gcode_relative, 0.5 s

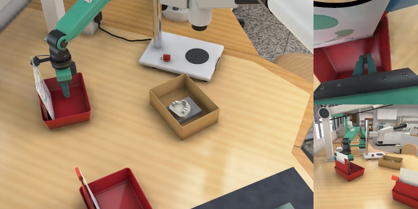R 639 -204 924, 6 -2 -100, -79 -62 -4, 10. Camera 1513 496 2024, -62 -25 -74, -36 93 -1

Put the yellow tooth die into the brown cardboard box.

G91 G1 X-4.2 Y2.5 Z32.9 A0.0 B0.0 C0.0 S7.6
